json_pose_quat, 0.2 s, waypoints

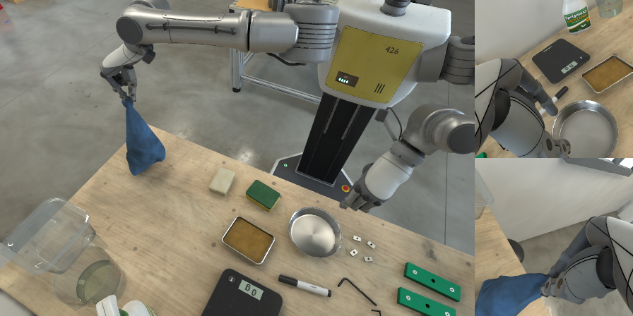R 575 -556 282, -1 0 -100, 51 -86 0, 0, tips 17 44 136, 17 59 136, 7 48 68, -11 47 60. L 553 62 195, -4 -19 -98, -98 21 0, 20, tips 14 -25 134, 17 -77 136, 7 -47 80, -11 -43 71. Camera 948 -49 759, -54 -26 -80, -44 90 1
{"right": {"position": [0.575, -0.556, 0.282], "rotation": [0.001, -0.964, -0.265, 0.003], "gripper": 0.000, "thumb": [0.017, 0.044, 0.136], "index": [0.017, 0.059, 0.136], "middle": [0.007, 0.048, 0.068], "ring": [-0.011, 0.047, 0.060]}, "left": {"position": [0.553, 0.062, 0.195], "rotation": [0.076, 0.627, -0.773, 0.061], "gripper": 0.020, "thumb": [0.014, -0.025, 0.134], "index": [0.017, -0.077, 0.136], "middle": [0.007, -0.047, 0.080], "ring": [-0.011, -0.043, 0.071]}}

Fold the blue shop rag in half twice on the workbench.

{"right": {"position": [0.576, -0.551, 0.306], "rotation": [0.000, -0.948, -0.317, -0.001], "thumb": [0.022, 0.082, 0.116], "index": [0.025, 0.020, 0.116], "ring": [-0.011, 0.046, 0.060]}, "left": {"position": [0.560, 0.034, 0.197], "rotation": [0.106, 0.624, -0.770, 0.088], "gripper": 0.024, "thumb": [0.014, -0.023, 0.134], "index": [0.016, -0.079, 0.136], "ring": [-0.011, -0.043, 0.072]}}
